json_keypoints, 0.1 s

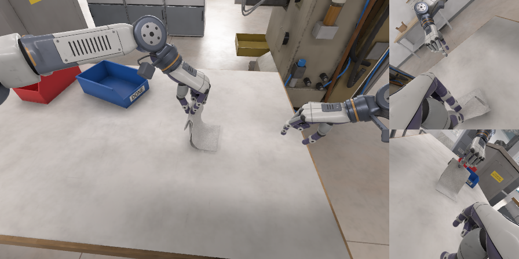R 518 -260 63, 6 24 -97, 26 93 25, 34, tips 15 13 124, 15 80 125, 6 43 75, -10 41 66, -22 39 60. L 536 39 128, 0 0 -100, 1 100 0, 0, tips 14 -29 124, 18 -43 123, 6 -45 63, -10 -43 56, -22 -42 51. Base. Camera 129 6 490, 68 5 -73, 8 -100 0
{"right": {"points": [510.7, -289.2, 179.6, 511.0, -285.0, 56.7, 525.1, -235.0, 70.1], "thumb": [15.0, 13.1, 124.2], "index": [15.3, 80.0, 125.0], "middle": [6.2, 43.5, 74.5], "ring": [-9.9, 40.6, 66.1], "little": [-21.6, 39.3, 59.7]}, "left": {"points": [536.2, 38.8, 247.9, 536.0, 49.2, 128.0, 535.8, 29.2, 127.9], "thumb": [14.0, -29.1, 123.7], "index": [18.3, -42.7, 122.7], "middle": [6.4, -44.9, 62.5], "ring": [-10.0, -42.5, 56.0], "little": [-21.8, -41.7, 50.9]}, "base": [0.0, 0.0, 0.000]}

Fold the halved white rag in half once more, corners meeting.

{"right": {"points": [510.6, -289.0, 179.4, 510.9, -285.0, 56.4, 525.0, -234.8, 69.9], "thumb": [15.1, 12.9, 124.2], "index": [15.4, 79.5, 125.0], "middle": [6.2, 43.5, 74.8], "ring": [-9.9, 40.7, 66.1], "little": [-21.5, 39.3, 59.7]}, "left": {"points": [536.0, 68.7, 217.9, 535.6, 79.3, 98.0, 535.4, 59.3, 97.9], "thumb": [20.1, -69.5, 104.6], "index": [25.4, -11.4, 99.1], "middle": [6.5, -44.6, 63.1], "ring": [-10.4, -42.0, 56.4], "little": [-21.4, -41.7, 50.9]}, "base": [0.0, 0.1, 0.000]}
